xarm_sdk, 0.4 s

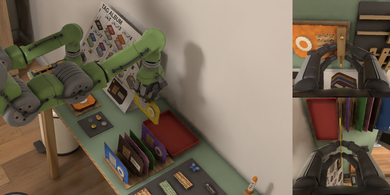R 633 -132 198, 0 0 -100, -100 -7 0, 0, tips 19 -7 146, 18 6 146, -18 6 146, -18 -7 146. L 504 224 33, -1 0 -100, -6 100 0, 18, tips 18 17 146, 18 -18 146, -18 -18 146, -18 17 146. Base. Camera -11 -1001 1239, 43 58 -70, 84 -53 8
right.set_servo_cartesian([633.2, -131.9, 197.8, 179.8, 0.0, -86.1])
right.set_gripper_position(0)
right.move_thumb(18.5, -6.9, 145.9)
right.move_index(18.4, 5.6, 146.3)
right.move_middle(-18.4, 5.8, 145.8)
right.move_ring(-18.4, -6.8, 145.7)
left.set_servo_cartesian([503.8, 224.0, 32.9, -179.8, -0.5, -176.5])
left.set_gripper_position(125)
left.move_thumb(18.4, 16.8, 146.2)
left.move_index(18.4, -17.7, 146.3)
left.move_middle(-18.4, -17.6, 146.3)
left.move_ring(-18.4, 16.9, 146.3)
base.move(0.0, 0.0, 0.0)

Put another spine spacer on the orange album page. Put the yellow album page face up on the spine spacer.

right.set_servo_cartesian([633.3, -131.8, 197.8, 179.8, 0.0, -86.1])
right.move_thumb(18.5, 5.7, 140.0)
right.move_index(18.4, -13.3, 136.1)
right.move_middle(-18.4, -11.9, 136.7)
right.move_ring(-18.4, 11.0, 136.7)
left.set_gripper_position(178)
left.move_thumb(18.4, 21.1, 146.2)
left.move_index(18.4, -21.6, 146.3)
left.move_middle(-18.4, -21.6, 146.3)
left.move_ring(-18.4, 21.1, 146.3)
base.move(0.2, -0.2, 0.0)
